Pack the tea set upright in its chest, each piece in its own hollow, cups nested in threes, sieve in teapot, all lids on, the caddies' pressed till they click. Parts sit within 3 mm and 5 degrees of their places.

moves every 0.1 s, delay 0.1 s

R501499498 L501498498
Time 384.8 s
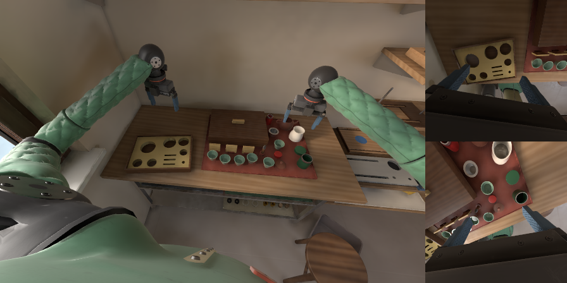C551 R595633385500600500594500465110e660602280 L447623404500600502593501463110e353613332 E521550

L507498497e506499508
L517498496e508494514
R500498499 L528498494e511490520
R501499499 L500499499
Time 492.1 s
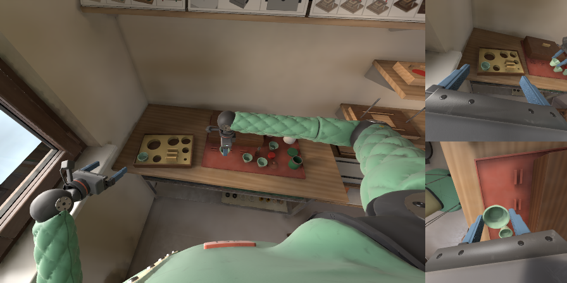C553 R515683379500600500500500600055e633611341 L402646335519549585598501478110e417676179 E487552

R453499499
R453498499
R453498499e456511518
R452498500
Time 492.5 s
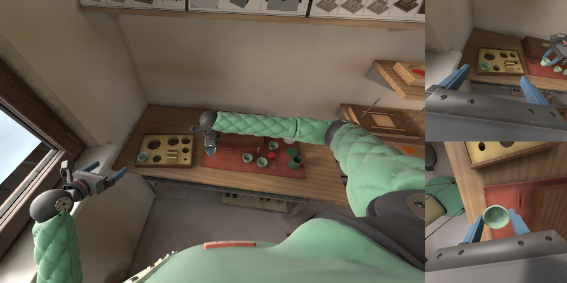C553 R493684379500600500500500600055e612619350 L403645334519549585598501478110e418676179 E487552

R454498500
R453498500
R454499500
R455499500
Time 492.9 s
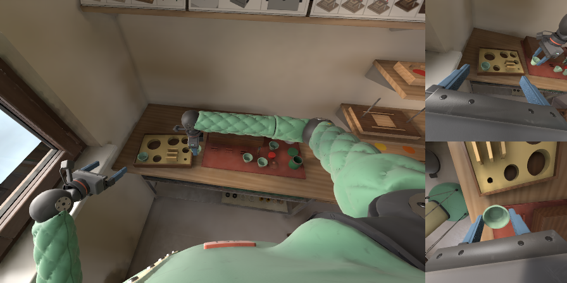C553 R474683380500600500500500600055e594622355 L403645334519549585598501478110e418676179 E487552

R455499500
R454499500e453503508
R454499499
R454498500
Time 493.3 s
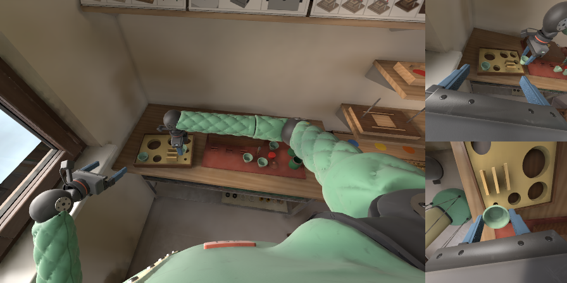C553 R457684380500600500500500600055e580624358 L403645334519549585598501478110e418676178 E487552

R454498501
R455498501
R454498500
R456498499e452497501
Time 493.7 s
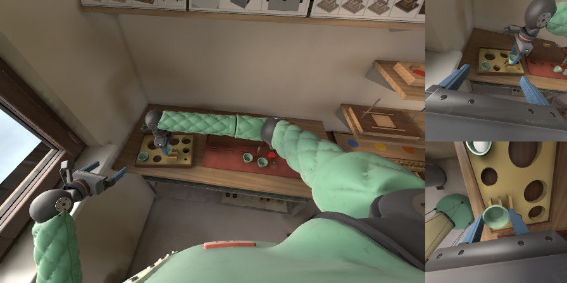C553 R436684381500600500500500600055e557625359 L403646334519549585598501478110e419676178 E487552

R456497499
R455497500
R457499500
R459502499
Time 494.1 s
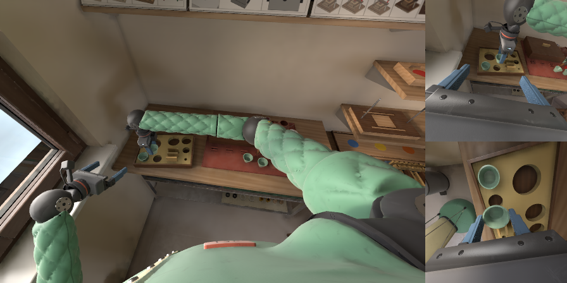C553 R417684381500600500500500600055e538623359 L403646334519549585598501478110e419676178 E487552

R465507499
R474512499
R485515499
R495512499
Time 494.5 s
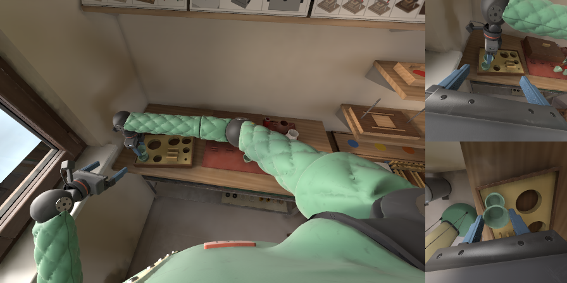C553 R404688381500600500500500600055e527624356 L404646334519549585598501478110e420676179 E487552

R500508499
R501502500
hold
hold
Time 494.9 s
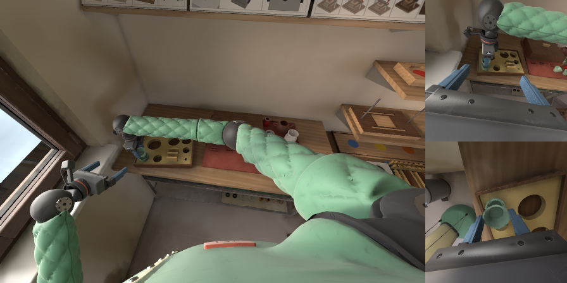C553 R403692381500600500500500600055e526625355 L404645334519549585598501478110e419676178 E487552

hold
hold
hold
R503498499
R504497499
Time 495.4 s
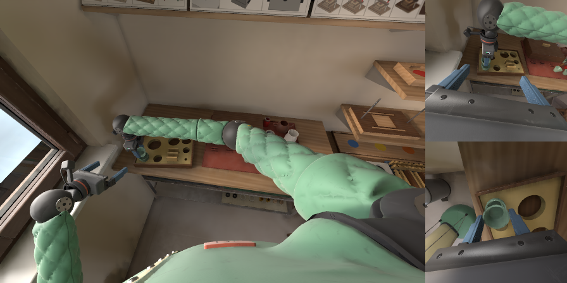C553 R403691381500600500500500600055e526625355 L404646334519549585598501478110e419676178 E487552

hold
hold
hold
hold
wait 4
